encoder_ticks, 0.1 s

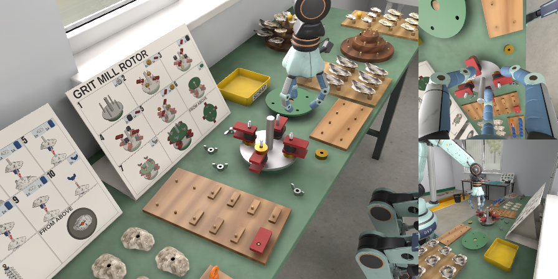R joints -21 10 109 -5 51 -105, 396 153 895, 0 0 -100, -62 78 0, 52, tips 0 -34 146, 29 17 146, -29 17 146. Torso joints 155. Base. Camera 200 930 1441, 39 -66 -65, -88 -47 -6
1809,2166,3283,1989,2625,859,52,0,-34,146,29,17,146,-29,17,146,155,0,0,2048

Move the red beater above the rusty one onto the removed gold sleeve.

1818,2188,3248,1992,2638,608,52,0,-34,146,30,17,146,-29,17,146,155,0,0,2048
